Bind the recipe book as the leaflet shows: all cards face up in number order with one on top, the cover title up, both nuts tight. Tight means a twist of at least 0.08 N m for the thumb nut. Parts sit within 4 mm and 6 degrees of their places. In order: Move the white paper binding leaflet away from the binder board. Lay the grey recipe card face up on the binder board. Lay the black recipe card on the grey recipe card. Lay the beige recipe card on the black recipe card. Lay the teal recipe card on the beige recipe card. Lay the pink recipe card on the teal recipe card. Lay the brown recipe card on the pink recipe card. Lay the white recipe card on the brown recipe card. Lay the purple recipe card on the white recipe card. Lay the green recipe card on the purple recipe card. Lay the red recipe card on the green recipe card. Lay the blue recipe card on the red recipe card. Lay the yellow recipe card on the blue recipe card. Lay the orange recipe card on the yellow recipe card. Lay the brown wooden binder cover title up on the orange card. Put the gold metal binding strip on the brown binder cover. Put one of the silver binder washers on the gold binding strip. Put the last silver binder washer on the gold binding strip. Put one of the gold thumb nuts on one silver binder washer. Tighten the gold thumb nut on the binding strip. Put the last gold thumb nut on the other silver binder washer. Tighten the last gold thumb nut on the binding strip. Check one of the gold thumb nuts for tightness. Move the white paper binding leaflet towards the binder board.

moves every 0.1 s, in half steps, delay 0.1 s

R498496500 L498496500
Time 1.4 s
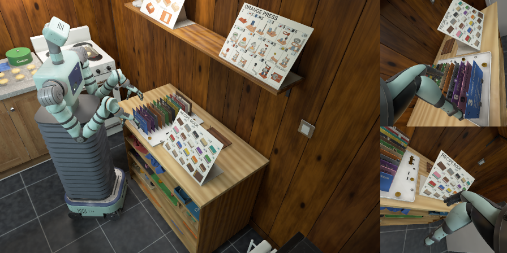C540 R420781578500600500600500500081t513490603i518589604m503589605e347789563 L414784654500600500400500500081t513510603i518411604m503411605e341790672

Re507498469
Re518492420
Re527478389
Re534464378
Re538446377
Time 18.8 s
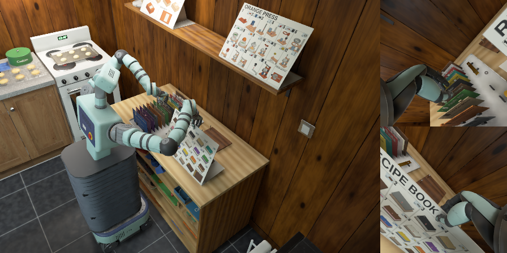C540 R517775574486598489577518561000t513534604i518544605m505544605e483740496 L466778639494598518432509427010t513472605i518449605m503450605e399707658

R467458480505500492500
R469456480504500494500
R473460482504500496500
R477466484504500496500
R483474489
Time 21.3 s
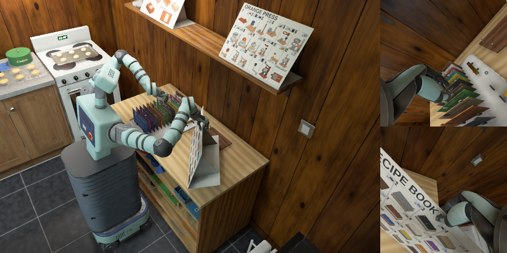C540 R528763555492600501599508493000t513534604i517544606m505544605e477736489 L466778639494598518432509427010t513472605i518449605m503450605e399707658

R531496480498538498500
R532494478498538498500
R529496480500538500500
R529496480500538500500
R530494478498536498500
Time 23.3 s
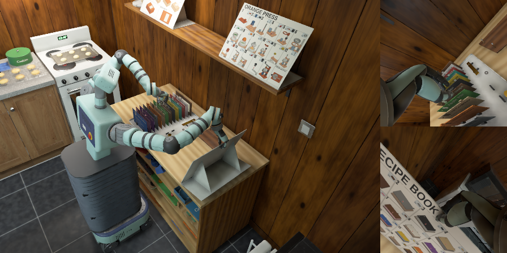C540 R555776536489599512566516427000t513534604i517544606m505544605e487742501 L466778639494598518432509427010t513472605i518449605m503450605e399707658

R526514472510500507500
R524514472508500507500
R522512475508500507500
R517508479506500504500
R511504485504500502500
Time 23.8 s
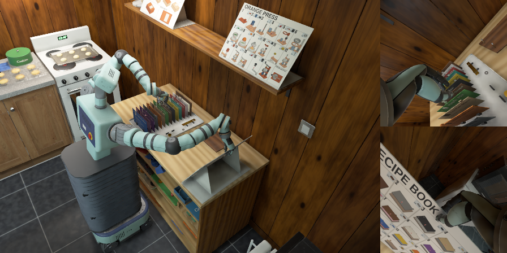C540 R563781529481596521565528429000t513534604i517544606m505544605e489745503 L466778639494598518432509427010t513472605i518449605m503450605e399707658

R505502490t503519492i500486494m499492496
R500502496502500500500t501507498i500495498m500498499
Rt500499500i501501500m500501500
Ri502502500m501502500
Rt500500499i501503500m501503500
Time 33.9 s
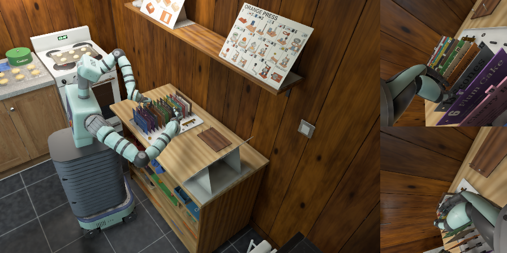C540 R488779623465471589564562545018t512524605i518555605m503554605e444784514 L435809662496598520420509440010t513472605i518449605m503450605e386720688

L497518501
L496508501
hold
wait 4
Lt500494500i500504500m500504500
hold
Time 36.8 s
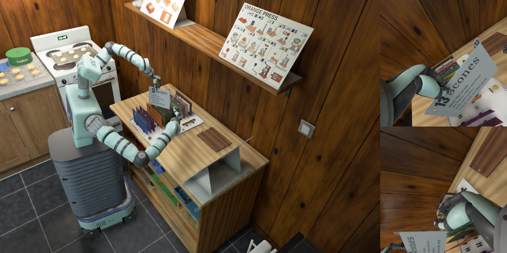C540 R488779623465471589564562545018t512524605i518555605m503554605e444784514 L453766661498596473430479432000t513464604i516455605m504455605e374713698

L558498500453484496500
L549500499457486495500
L537500498465490496500
L523498500477492498500
L513498500488494498500
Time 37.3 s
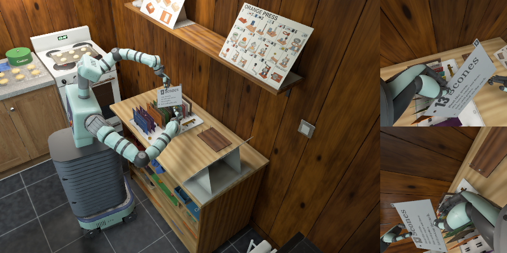C540 R488779623465471589564562545018t512524605i518555605m503554605e444784514 L470765659507574433438450439000t513464604i516455605m504456605e381725700

L503498499494498498500
hold
hold
Lt502473485i500519490
hold
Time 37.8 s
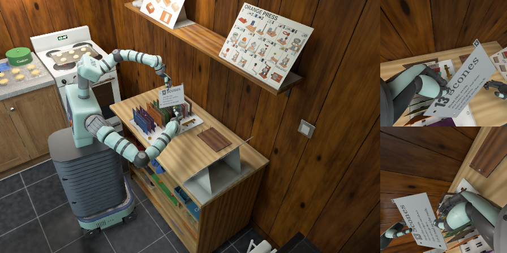C540 R488779623465471589564562545018t512524605i518555605m503554605e444784514 L472765659509570429439447441000t513464604i516455605m504456605e382727701

hold
R489502513506500506500
R482508527514500516500t500503500i500497500m500497500
R477506539514500520500t501505499m500498499
R477502545512500519500t501513496i500492498m500495498
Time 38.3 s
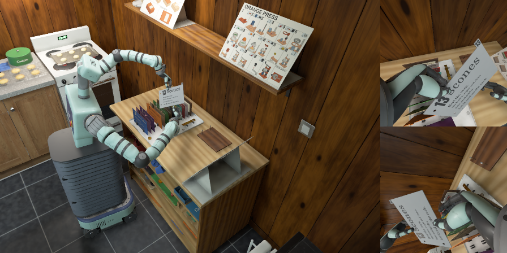C540 R486780627467463587559564549016t512525605i518554605m503553606e444787516 L472765659509570429439447440000t513464604i517455605m504456605e382727701

R481496536507500511500t500503500i500498500m500499500
R487492523503500503500t501507498i500495498m500497499
R492492510t500495502i500501501m500500501
Rt500500502i500497501m500496501
Rt499499502i500499501m500497501
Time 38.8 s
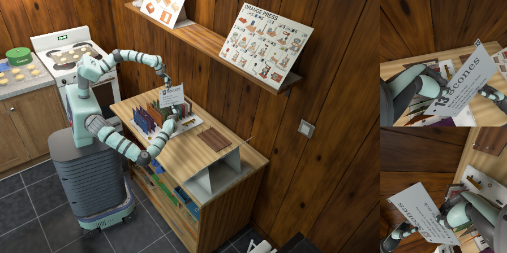C540 R482779634470456585554565553005t513531603i518549605m503550605e445790520 L472765659509570429439447440000t513464604i517455605m504456605e382727701

R497496501t500503500i500496500m500495500
Rt500506500i500494500m500494500
Rt500506500m500495500 Lt501480490i499514493m500507496
Rt500504499i500497499m500499499 Lt500493497i500505498m500502499
Rt502515493i499491495m500496497 Lt500501500i500499500m500499500
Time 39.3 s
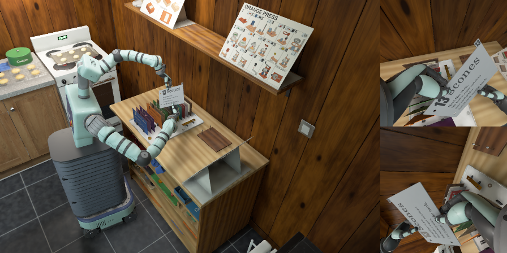C540 R483779634470456585555565553000t513533606i518544606m503545606e445789520 L472765659509570429439447440000t513464604i518455605m504456605e382727701

Rt503525486i499486491m501492494 Lt500501500i499498500
Rt504528484i498484490m501491494 Lt500501500i499498500m500498500
Rt504527485i499482490m501489494 Lt500502500i499498500m500498500
Rt504526487m500490496 Lt500505500i500496500m500495500
Rt503525487 Lt500506500i500496500
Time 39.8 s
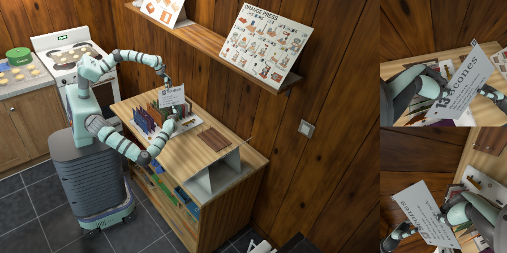C540 R483779634470456585555565553000t514536603i518545605m506544604e446789520 L472765659509570429439447440002t513467604i517452605m504453605e382727701

Rm499490495 Li501497500
Li500499500
R498496499 L497496503
R500500494 L495492507
R505504487497502501500 L493486512
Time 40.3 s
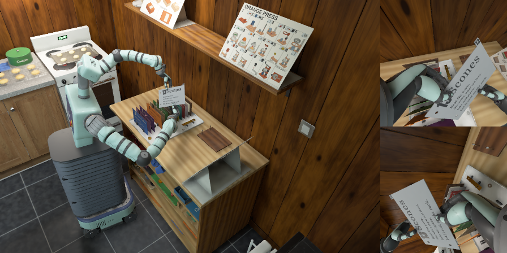C540 R483779634470456585555565553000t514535604i518544605m507544605e446789520 L472764659509570429439447441011t513472604i517448605m504449605e382727701

R520512475495508507500 L492484523504502499500
R536520464491514512500 L491486531511504498500t500499500m500499500
R558528457484524520500 L490498539522506497500i500501500m500500501
R575534453478532526500t502527486i498482491m497489494 L486512544536508496500
R586536450474536531500 L484530543546512495500m500501500
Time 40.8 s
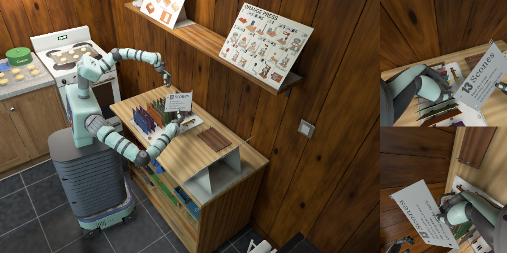C540 R494786625488462592552576538000t514535604i518544605m507544605e445784515 L470763667508578438436456437011t513472604i517449605m504449605e380725702

R593536449473540535500 L482544543553516496500
R598538446473542535500 L482552543557516495500
R600536447471544534500 L482556543559516496500
R599534449470544536500e530408568 L483560536553514496500
R601534449471542534500e530438581 L485566529544512495500
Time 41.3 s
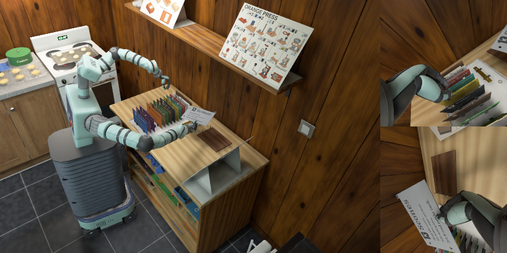C540 R523798611532489594531595501000t514536604i517544605m505543605e451759519 L466778681506598484426493433010t513472604i517450605m504450605e378724703

R596536458472538530500 L488572521531510496500
R586540469476532525500 L491578514520506499500
R567540484482524519500 L495572509511502500500e520530497
R549536494487516512500 L497562503
R529528502 L496542501
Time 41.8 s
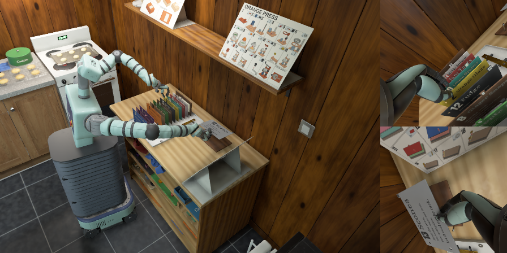C540 R547811601556518581504597476000t514536604i517544605m505543605e457755539 L465799685507600505422509439010t513472604i517450605m504450605e381730704

R513520505 L494526500
R501510504 L494510498
hold
L497498501
hold
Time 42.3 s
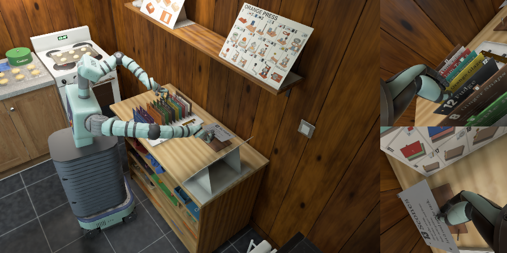C540 R551815601557520580503597474000t514536604i517544605m505543605e458762546 L464804685507600505422509438010t513472604i517450605m504450605e382733704

hold
hold
hold
R494494500
hold
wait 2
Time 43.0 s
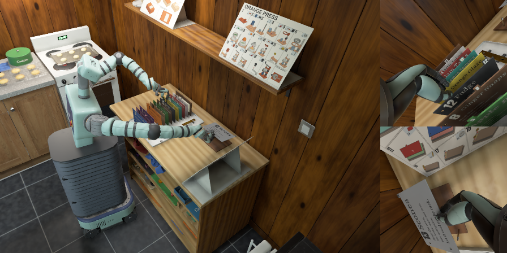C540 R551815601557520579503597474000t514536604i517544605m505543605e458762546 L465804685507600505422509438010t513472604i517450605m504450605e382733704

Rt501527485m499491494
hold
hold
R489502507501500496500 L496506499
R484510515501500492500 L496516499
R477518522500500489500 L496526499499502497500
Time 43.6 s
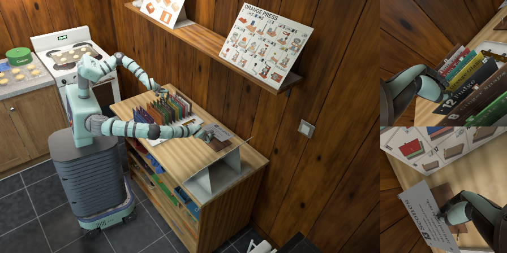C540 R550816602558518580504597474000t514536604i517545605m505543604e458762546 L464806685507600505422509438010t513472604i517450605m504450605e383734704

R473522527501498485500 L496530501
R476518525502498488500 L496526501
R481512517501500492500 L497518501
R488504509500500494500 L497508501
hold
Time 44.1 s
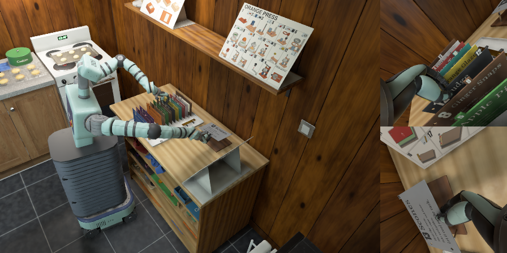C540 R546822608559512580514596475000t514536604i517545605m505543604e458761546 L465812685508600504421509439010t513472604i517450605m504450605e384738704

hold
hold
Rt500526486m499491496
hold
hold
R496500501m502494497
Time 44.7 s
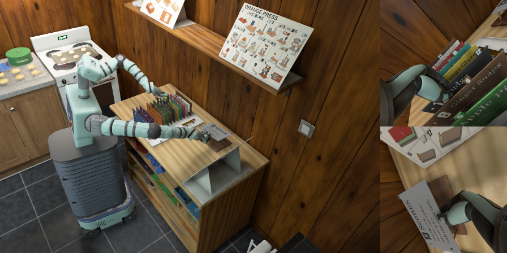C540 R545822608559512580515596475000t514536604i517545605m502543605e458761546 L465813685508600504421509439010t513472604i517450605m504450605e384738704

R496506501503504499500t500527485m502495497
R495512502
R495516502501504498500m501492496
R496516501
R496512501
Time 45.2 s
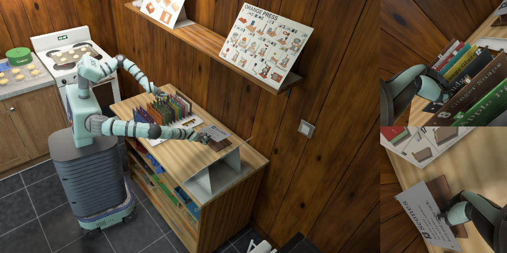C540 R545826608561510579515596476000t513536604i517545605m503544605e458763547 L465813685508600504421509439010t513472604i517450605m504450605e384738704

R496508501
R496504499
hold
hold
hold
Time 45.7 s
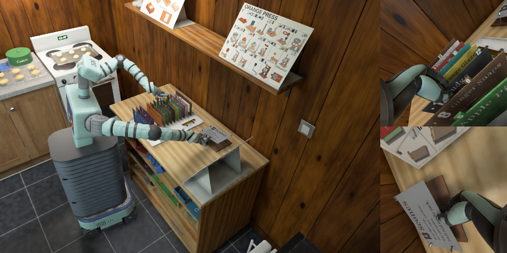C540 R546829608561510579515596476000t513536604i517545605m503544605e458766548 L465813685508600504421509439010t513472604i517450605m504450605e384738704

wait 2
R495506502501500503500
R495516502502500505500
R496520501504500508500
R496518501504500508500t500520490i500486493m501493496 Lt500497500i500502500m500502500
Rt499507497i500495498m500498499 Lt500495500i500505500m500504500
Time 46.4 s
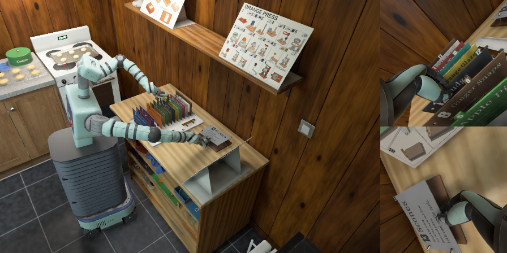C540 R546831608561511579512597477000t513536604i517545605m503544605e458770548 L464813685508600504421509439010t513472604i517450605m504450605e384738704

R496498501t500499500i501500500m500501500 Lm500504500
Rt500499500i502501500 Lt500495500i500505500m500505500
Rt500498500i501502500m500502500 Lt500495500i500505500m500505500
Rt500498500i500502500m500503500 Lt500498500m500503500
R496496501t500496500i500504500m500505500 Lt501489496i500507497m500502498
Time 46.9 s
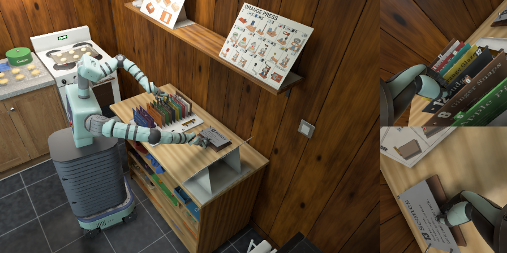C540 R546834608560512579509597478000t513533604i517547606m503545605e457773548 L464813685508600504421509439000t513467605i517455606m504455606e384738704

Rm500504500 Lt502479489i499513493m500505496
Rt500498500 Lt504471484i499517490m500508495
Lt503473485
R494496498i500499500m500504501 Li499519490m501509495
R487496489 L498490499
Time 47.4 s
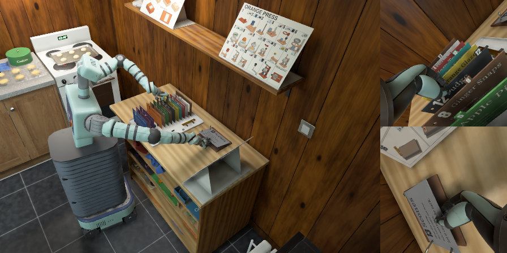C540 R546834608560512579509597478006t513530604i517551606m503547604e457773548 L464813685508600504421509439000t513464604i517456605m503455605e384739704

R480496480 L498480499
R482490481m499503501 L496460499
R484482486t500497500i500502500m500503500 L496442501
R480462484t500494500i501504500m500504500 L496420501
R476440483500498500500 L496402501e484450490
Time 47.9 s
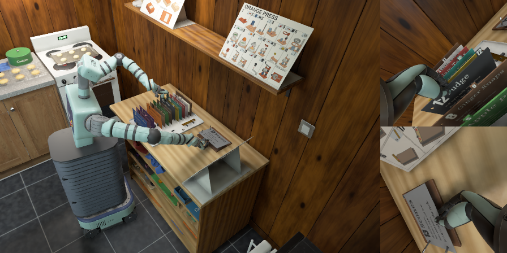C540 R543833604561512579509597478009t513530604i517550606m503552606e458767543 L465805685509600505421510439000t513464604i518456605m505455605e382734705

R470422489502492494500 L496386501
R460410498504484489500 L496380499497500501500
R445410512507472481500 L498390493491498501500
R433416527510460474500 L502408490485494499500
R424422539510452465500 L505436481475492499500
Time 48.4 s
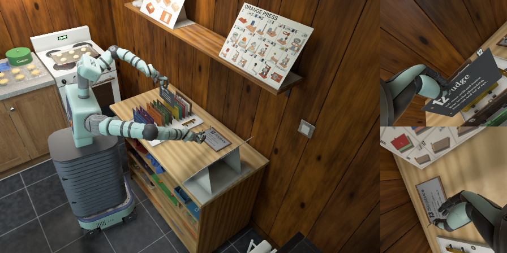C540 R533813602552505585519597483018t513524604i518554606m503555605e455751531 L464776684508600501421507438000t513464604i518456605m505455605e376720703

R417426540512448460500 L508458471465488498500
R415426541515446459500 L508478467456486497500
R415424540515446459500 L507490464450486497500
R415426541515446459500 L507494462450484497500
R417428542514446461500 L507494462450484497500
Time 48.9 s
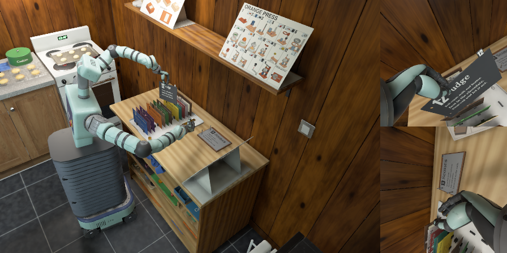C540 R511793613505484599553584510018t513524604i518554606m503555605e447766513 L467766675511594468429485431000t513464604i518456605m505455605e375720703

R426434539513452464500 L508494460448486496500
R437444533513458469500e505538521 L507496462448486496500t504474486m499510495
R453458523511468476500e506526519 L507498464454486498500
R469472516505480485500e507520517 L505498470462488499500
R483484507503490492500e504512512 L502498477471492498500e502512505
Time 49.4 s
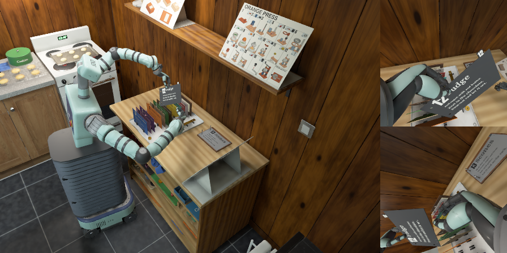C540 R492779622464480591565564540018t513524604i518554606m503555605e446777514 L470765664520572434437458435000t513464604i518456605m504455605e376726706

R493492502 L499496485482496498500e503510503
L498496493492498499500e502506501
hold
hold
hold
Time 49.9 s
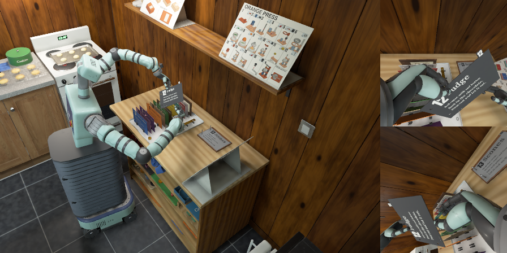C540 R489776623457480588565560546018t513524604i518554606m503555605e447778515 L472764659525559423440446440000t513464604i518456605m503455605e376727707

hold
L496496501
hold
hold
L496496501
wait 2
R490496511504502501500
R481496523505504504500t500502501i500497500m500497500
